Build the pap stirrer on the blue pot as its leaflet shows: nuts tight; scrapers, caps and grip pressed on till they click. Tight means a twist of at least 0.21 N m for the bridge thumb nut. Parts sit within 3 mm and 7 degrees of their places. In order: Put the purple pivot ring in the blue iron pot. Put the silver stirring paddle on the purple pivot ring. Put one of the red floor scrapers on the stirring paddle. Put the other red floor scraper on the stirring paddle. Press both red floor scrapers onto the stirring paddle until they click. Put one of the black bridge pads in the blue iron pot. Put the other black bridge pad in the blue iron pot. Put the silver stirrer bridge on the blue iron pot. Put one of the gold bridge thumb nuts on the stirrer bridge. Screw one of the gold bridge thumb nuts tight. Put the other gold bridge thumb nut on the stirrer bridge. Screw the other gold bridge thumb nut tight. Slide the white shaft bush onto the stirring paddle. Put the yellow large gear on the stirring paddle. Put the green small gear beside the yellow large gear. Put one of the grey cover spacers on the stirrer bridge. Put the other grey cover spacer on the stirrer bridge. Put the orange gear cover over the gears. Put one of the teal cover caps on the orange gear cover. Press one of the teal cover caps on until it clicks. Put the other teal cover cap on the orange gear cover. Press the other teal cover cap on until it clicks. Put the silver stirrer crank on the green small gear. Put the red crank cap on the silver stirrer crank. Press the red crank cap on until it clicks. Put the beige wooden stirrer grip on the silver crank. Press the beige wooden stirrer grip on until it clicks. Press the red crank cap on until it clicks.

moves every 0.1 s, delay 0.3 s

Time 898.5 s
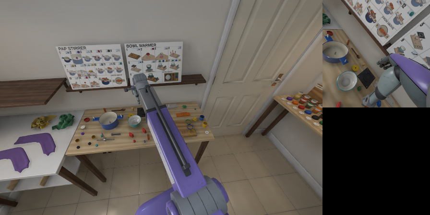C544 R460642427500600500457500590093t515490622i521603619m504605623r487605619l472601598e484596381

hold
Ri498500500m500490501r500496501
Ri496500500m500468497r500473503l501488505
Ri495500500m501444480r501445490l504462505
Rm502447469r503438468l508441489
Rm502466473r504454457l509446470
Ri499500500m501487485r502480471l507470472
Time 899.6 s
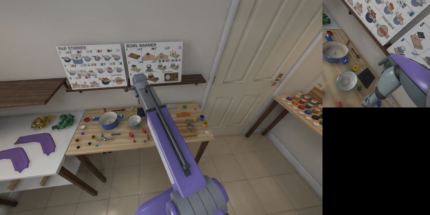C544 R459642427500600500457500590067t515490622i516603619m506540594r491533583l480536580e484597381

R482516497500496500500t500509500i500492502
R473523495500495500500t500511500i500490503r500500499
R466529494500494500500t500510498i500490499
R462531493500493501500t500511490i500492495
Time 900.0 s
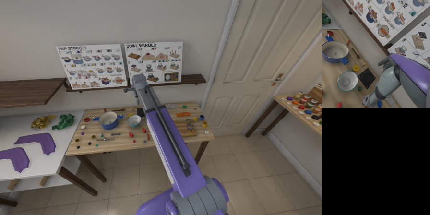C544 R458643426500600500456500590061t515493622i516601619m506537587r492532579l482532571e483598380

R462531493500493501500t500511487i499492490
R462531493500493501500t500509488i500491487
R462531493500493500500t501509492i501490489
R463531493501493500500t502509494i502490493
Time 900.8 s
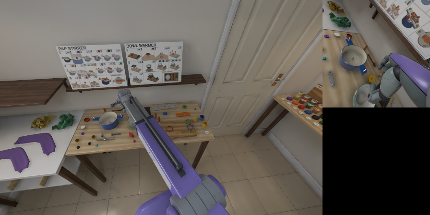C544 R427669422501600500440501580023t516519606i516577606m506536587r492532578l482532570e460619381

R463533493500493501500t500501500i500498500m500501500r500500499l500501501
R465531493500494501500t500503499i500497499m500500499l500501500
R468526494500494501500t500499500i500500501m500500501l500500501
R476519495500495501500
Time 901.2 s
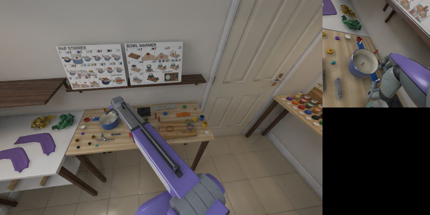C544 R411683419501600500432500573018t517523605i517574605m506536586r492531578l482532570e448631381

R485512496
R495505498500499500500
hold
hold
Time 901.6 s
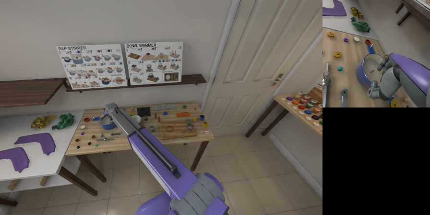C543 R391693416500600500426500567016t517524604i517572605m506536586r492532578l482532570e431639381

hold
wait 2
R502497500
R503497499
hold
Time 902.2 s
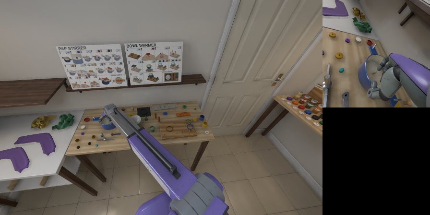C544 R396696416501600500425500566016t517523604i517572606m506536587r492532578l482532570e435642382

hold
R501498500
hold
B501505500
B504517500
B507532500
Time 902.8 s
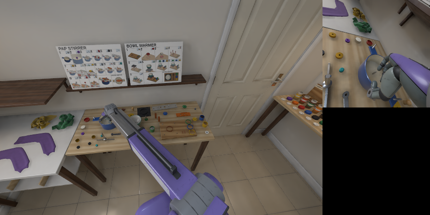C544 R396696416500600500425500566016t517523604i517572606m506536587r492532578l482532570e436642382

B510545500
B512554500
B512556500
B512554500
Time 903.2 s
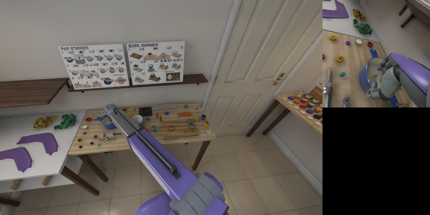C543 R386694417500600500425500566016t517523604i517572606m506536587r492532578l482532570e425641383

B510547500
B507535500
B504520500
hold
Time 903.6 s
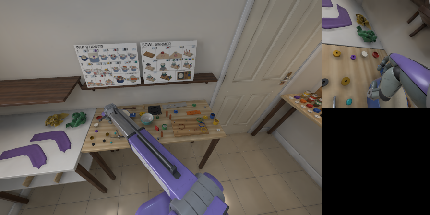C543 R389695415501600500425500566016t517523604i517572606m506536587r492532578l482532570e429641381

hold
hold
hold
R492502498500499500500
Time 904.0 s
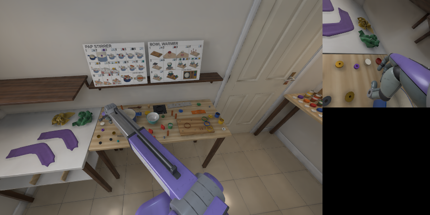C543 R391694415501600500425500567016t517523604i517572606m506536587r492532578l482532570e431641380

R485505497500497500500
R476509495500495500500
R469511494500494501500
R468512494500494501500
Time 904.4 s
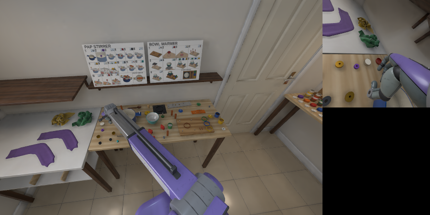C543 R391694415500600500425500566016t517523604i517572606m506536587r492532578l482532570e430640381

R469512494500494500500
R476510496500496500500
R484506497500497501500
R493502498
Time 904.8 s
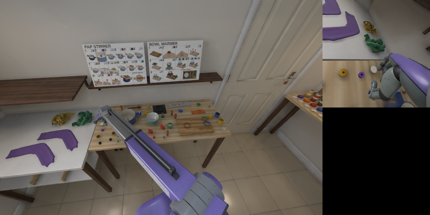C543 R378699413500600500420500560016t517523604i517572606m506536587r492532578l482532570e420645381

hold
hold
R501498499
hold
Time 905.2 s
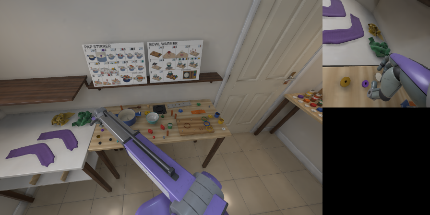C543 R370703412500600500417500556016t517523604i517572606m506536587r492532578l482532570e413648382

hold
R503507501
R504517501
R505528501
R506533501
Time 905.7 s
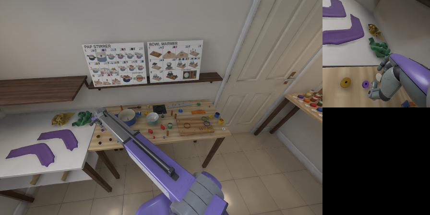C543 R370703412500600500417500556016t517523604i517572606m506536587r492532578l482532570e413648382

R505532501501500500500
R503525500
R502517499
R502512499
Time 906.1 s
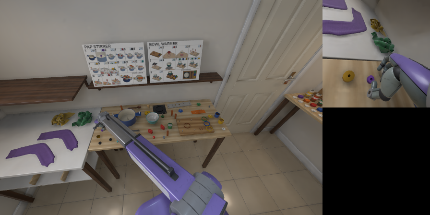C543 R372715412500600500417500556016t517523604i517572606m506536587r492532578l482532570e414657383

R501506500
hold
hold
Rt501502500i500499501
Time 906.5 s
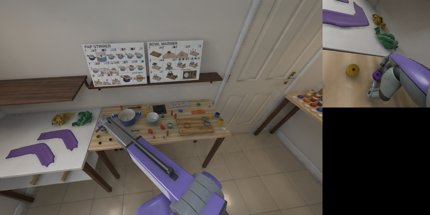C543 R372723412500600500417500556016t517523604i517572605m506536587r492532578l482532570e415665383

Rt501505500i500496501
Ri500496500
Rt500504500i500495500
Ri501495500
Rt500502500
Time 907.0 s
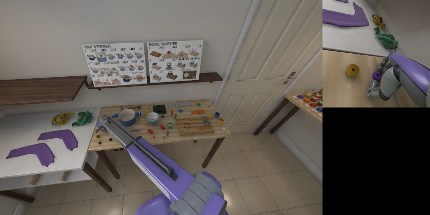C543 R372723413500600501417499556012t518526604i517570605m506536587r492532578l482532570e415666383

Rt500502500i501496500
Rt500503500i500496500
Rt500499499i499500500
Rt500501498i500498499m500500498r500499498l501500499
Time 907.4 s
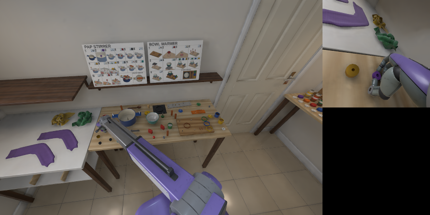C543 R372723413500600501417500556007t518529604i518565605m506536587r492532578l482532570e415666383

R502499499t500502498i500497499m500498496r500499496l502499496
R502497499t501504499i501496499m500498496
R501493499i501496499m500498496r500499496l502499496
R501490500t500504499i501495499m500498496r500499496l501499496
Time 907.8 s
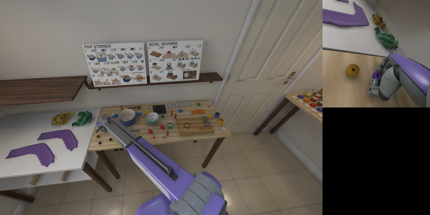C543 R372723413500600501417500556006t517529604i518564604m506536586r492531577l482532570e415666383

R501488500m500499496r500499496
R501486500i500496498m500499496r500499496l501500497
R501484500m500499496r500499496l501500498
R501484499m500499496r500499496l501501498
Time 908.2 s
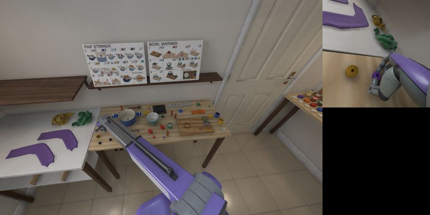C543 R373720412500600501417500556003t518530604i519563605m506533581r492530573l483530564e415664382

R501485500
R501489500m500500497r500500496l500501499
hold
hold
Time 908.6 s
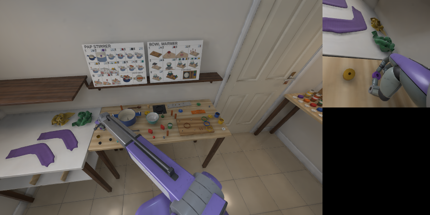C543 R373715412500600500417500556003t517530605i518564605m506532576r492529569l483530561e415659382

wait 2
R501487499m500500499r499500497l501500500
R503475501
R515469507500502500500
R528470516500505501500
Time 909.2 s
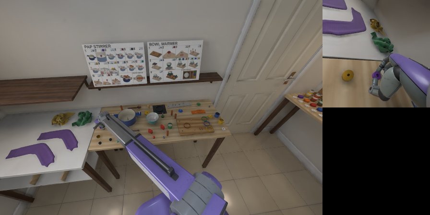C543 R373713413500600500417500556003t517531605i518564605m506532574r492529567l483531559e415657382

R540477522500508501500
R547483526500509501500
R550488527500509500500
R550490527500509500500
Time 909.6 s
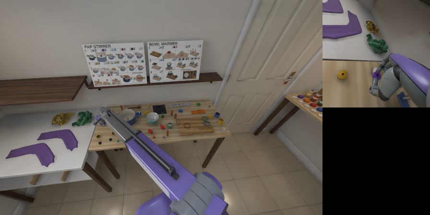C543 R378702416500600500419500558003t517531605i518564605m507532573r492529566l483531558e420648384

R549496526500509500500
R549501526500510501500
R548506526500509501500
R544508524500508500500
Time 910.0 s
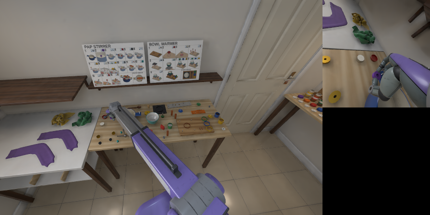C543 R398697427499600500427499569003t517531605i518564605m507532573r492529566l483531558e436643390

R535507519500507500500
R525504513501505500500
R514501507501503500500
R506500502
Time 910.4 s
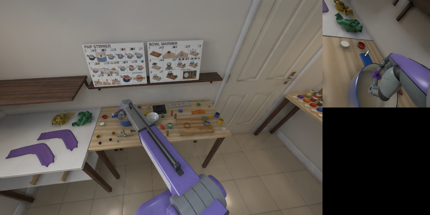C543 R417699438498600500437498577003t517531605i518564605m507532573r492529566l483531558e452645397

hold
hold
hold
hold
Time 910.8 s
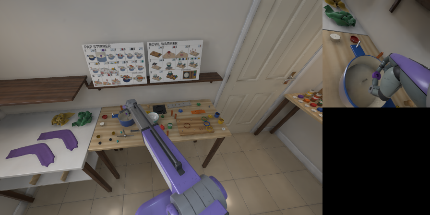C543 R424701441497600501441498581003t517531605i518564605m507532573r492529566l483531558e457647399

hold
R500499499
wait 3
R499504501500500499500
R497511501500500497500
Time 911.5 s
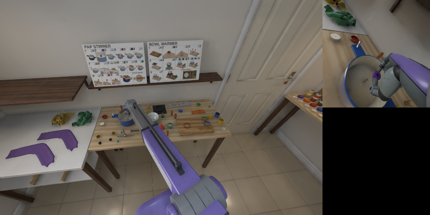C543 R424701441497600501441498581003t517531605i518564605m507532573r492529566l483531558e456647399

R497518501
R499522500
R501520499
R502514499
R502507499
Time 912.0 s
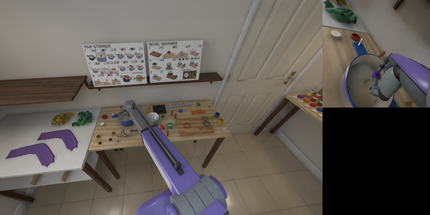C543 R422705442500600501441500581003t517531605i518564605m507532573r492529566l483531558e454650400

hold
R501499499
hold
hold
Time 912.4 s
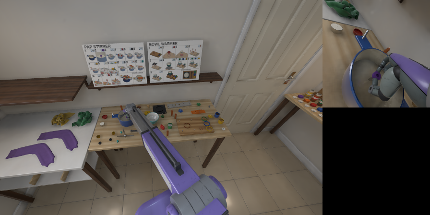C543 R423712442500600501441500581003t517531605i518564605m507532573r492529566l483531558e454656400

R501499500501500501500
R501500500501500502500
R501501500
R501502500
R501503499
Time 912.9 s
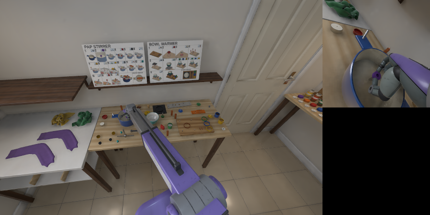C543 R422712442499600502441498581003t517531605i518564605m507532573r492529566l483531558e454656400

R501504499
R501504499
R501504499
R501502499
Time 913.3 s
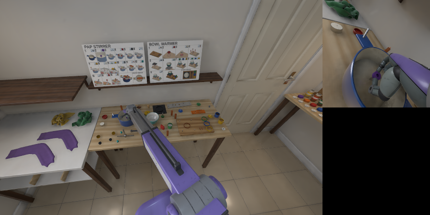C543 R422714442499600502441498581003t517531605i518564605m507532573r492529566l483531558e455658400

hold
hold
R501505499499500501500
R501510499498500502500
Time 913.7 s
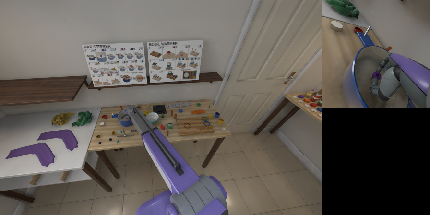C543 R422716442499600502441498581003t517531604i518564605m507532573r492529566l483531558e455660400

R501512499498500503500
R501510499499500503500
R501506499499500502500
R501502499
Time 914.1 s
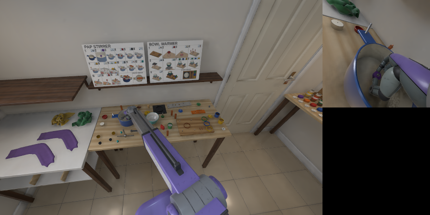C543 R422719442497600500441498581002t517531604i518564605m507532573r492529566l483531558e455662400

hold
hold
Rt501502499i501496499r500500499l500500501
Rt500501500i500499500l500500501
Rt500499500i500501500r499500500l501500500
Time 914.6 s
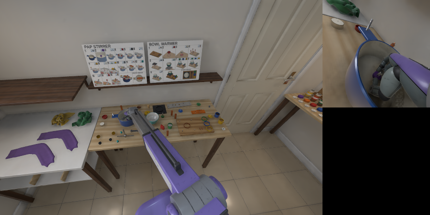C543 R422721442494600498441498581002t517531604i518564605m507532573r492529566l483531558e456665401

Rr499500500l501500500
Rt500499500r500500499
Rt500498500i500501500r500500499
Rt500496500i500503500
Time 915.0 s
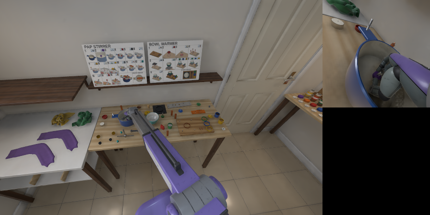C543 R422721441495600498441498581003t517531604i518565605m507532573r492529566l482531558e456665401

Rt500494500i499507500m500501504r500500503l500500502
Ri499505500m500502508l500499505
Rm500502510r500502509l500501508
R501497500m500503508l500501505
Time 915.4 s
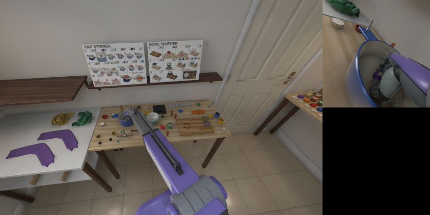C543 R422721441495600498441498581007t517528604i518567605m507532573r492529566l483531558e456665401

R501490499m500503507r499502506l500501503
R500482499r499501504l500501506
R501472499
R501466500l500501504
